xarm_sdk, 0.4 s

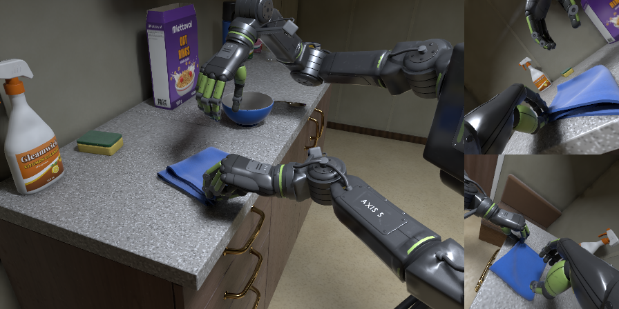R 452 -349 147, 5 2 -100, 85 52 5, 50, tips 15 15 124, 21 82 125, 4 77 126, -12 76 122, -28 79 110. L 521 -227 30, 50 -41 -76, -59 48 -64, 0, tips 16 -40 123, 24 -54 125, 6 -54 124, -10 -43 56, -22 -42 51. Camera 709 340 453, -32 -81 -49, -93 36 0
right.set_servo_cartesian([451.8, -349.2, 146.9, 177.2, 0.6, 121.5])
right.set_gripper_position(443)
right.move_thumb(14.9, 14.6, 124.5)
right.move_index(21.1, 82.0, 124.5)
right.move_middle(4.2, 77.3, 125.5)
right.move_ring(-12.1, 76.4, 121.9)
right.move_little(-27.7, 79.1, 110.2)
left.set_servo_cartesian([520.8, -227.2, 30.2, -139.8, -0.2, -129.4])
left.set_gripper_position(0)
left.move_thumb(15.5, -39.6, 123.4)
left.move_index(23.7, -54.1, 125.0)
left.move_middle(5.7, -53.7, 124.0)
left.move_ring(-9.9, -42.9, 55.9)
left.move_little(-21.9, -42.2, 50.7)

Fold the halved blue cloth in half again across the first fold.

right.set_servo_cartesian([452.3, -349.7, 148.4, 177.4, 0.4, 120.9])
right.set_gripper_position(532)
right.move_thumb(14.8, 9.3, 124.5)
right.move_index(21.0, 85.4, 125.2)
right.move_middle(4.2, 83.7, 125.7)
right.move_ring(-12.2, 84.5, 121.6)
right.move_little(-28.4, 86.2, 109.3)
left.set_servo_cartesian([521.3, -227.5, 30.1, -139.9, -0.3, -129.4])
left.move_thumb(16.5, -48.5, 120.4)
left.move_index(22.5, -49.0, 123.1)
left.move_middle(6.4, -52.1, 123.1)
left.move_ring(-10.1, -43.2, 55.8)
left.move_little(-21.5, -42.2, 50.6)
